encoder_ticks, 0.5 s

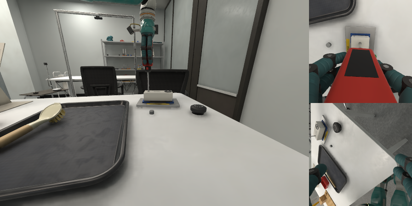R joints 156 117 -117 124 -53 60 -40, 436 -258 960, 23 60 -77, -27 -72 -64, 109, tips 0 -64 145, 12 63 146, -12 62 147. L joints 123 59 -73 59 -84 101 47, 649 258 946, 1 0 -100, 95 31 1, 35, tips 0 26 145, 12 -27 146, -12 -27 146. Torso joints 349. Base. Head 22 17. Camera 177 35 915, 88 36 -29, 38 -93 0
3822,3374,713,3455,1449,2731,1598,109,0,-64,145,12,63,146,-12,62,147,3443,2716,1216,2721,1095,3199,2585,35,0,26,145,12,-27,146,-12,-27,146,349,0,0,2048,2302,2244

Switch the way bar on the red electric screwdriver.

3822,3372,713,3454,1450,2731,1598,110,0,-64,145,12,63,147,-12,62,147,3440,2716,1215,2722,1094,3196,2591,20,0,-5,132,12,-2,138,-12,-3,138,349,0,0,2048,2304,2243
